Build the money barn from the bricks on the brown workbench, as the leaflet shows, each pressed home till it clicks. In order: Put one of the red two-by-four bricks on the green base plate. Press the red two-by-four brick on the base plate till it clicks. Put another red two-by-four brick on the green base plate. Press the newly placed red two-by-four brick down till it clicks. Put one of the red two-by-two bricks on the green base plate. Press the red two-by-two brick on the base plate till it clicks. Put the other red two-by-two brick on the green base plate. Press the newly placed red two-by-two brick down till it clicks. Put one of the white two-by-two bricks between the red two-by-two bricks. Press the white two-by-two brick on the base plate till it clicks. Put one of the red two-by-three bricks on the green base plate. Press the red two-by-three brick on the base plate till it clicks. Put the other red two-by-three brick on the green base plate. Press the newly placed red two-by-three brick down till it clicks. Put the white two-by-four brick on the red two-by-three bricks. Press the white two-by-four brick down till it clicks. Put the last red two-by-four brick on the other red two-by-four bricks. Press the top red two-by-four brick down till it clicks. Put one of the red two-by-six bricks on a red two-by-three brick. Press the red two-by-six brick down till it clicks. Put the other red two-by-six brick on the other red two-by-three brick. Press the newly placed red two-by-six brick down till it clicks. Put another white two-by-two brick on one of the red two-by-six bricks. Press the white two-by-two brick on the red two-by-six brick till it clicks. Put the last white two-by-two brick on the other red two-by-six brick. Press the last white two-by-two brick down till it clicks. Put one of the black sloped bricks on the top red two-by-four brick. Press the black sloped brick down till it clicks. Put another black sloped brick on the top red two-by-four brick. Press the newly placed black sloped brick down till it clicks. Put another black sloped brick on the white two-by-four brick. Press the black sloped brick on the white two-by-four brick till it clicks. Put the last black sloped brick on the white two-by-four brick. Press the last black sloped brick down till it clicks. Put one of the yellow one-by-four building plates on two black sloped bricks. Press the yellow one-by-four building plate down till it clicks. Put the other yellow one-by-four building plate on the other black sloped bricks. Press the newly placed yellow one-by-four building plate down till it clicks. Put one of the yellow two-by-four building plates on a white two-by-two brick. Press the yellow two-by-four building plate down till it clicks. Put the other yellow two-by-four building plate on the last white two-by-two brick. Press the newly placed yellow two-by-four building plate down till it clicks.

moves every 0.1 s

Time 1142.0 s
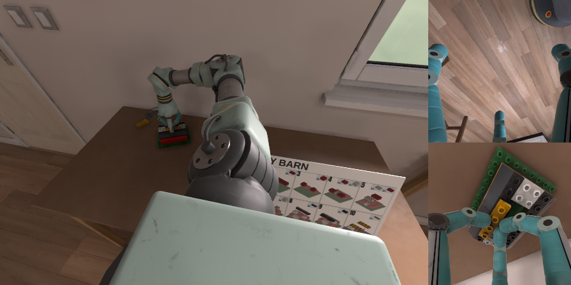C547 R450642402500600500479501598010t500478634i507505632m493505632e510563371 L457581080500600500522500597142t500582647i571459647m429459647e407528127 E422547

hold
hold
hold
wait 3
R501498498
hold
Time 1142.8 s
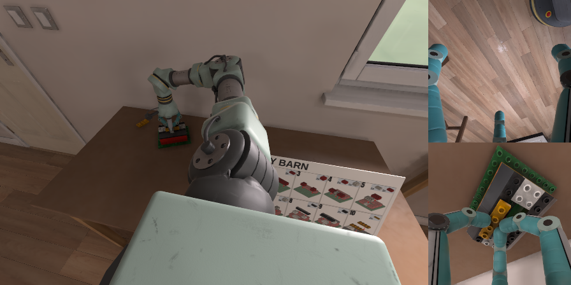C547 R450643402500600500478500598010t500478634i507505632m493505632e510563371 L457581080500600500522500597142t500582647i571459647m429459647e407529127 E422547

hold
hold
R500500500497500499500
R500500501494500498500
R499501501491500497500
